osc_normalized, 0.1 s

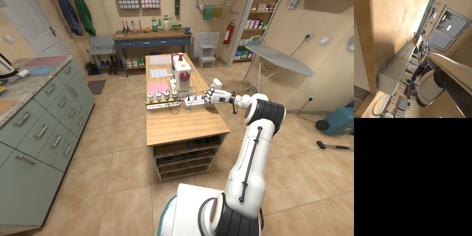R 862 34 100, 88 42 -23, -43 90 4, 0, tips 24 51 155, 26 79 157, 9 63 96, -14 58 85, -30 57 77. Camera 21 168 686, 67 11 -74, 16 -99 0

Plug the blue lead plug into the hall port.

[0.020, -0.009, -0.012, 0.000, 0.000, 0.000, 0.99, 0.000, 0.000, 0.000, 0.000, 0.000, 0.000, 0.000, 0.000, 0.000, 0.000, 0.000, 0.000, 0.000, 0.000, 0.000]
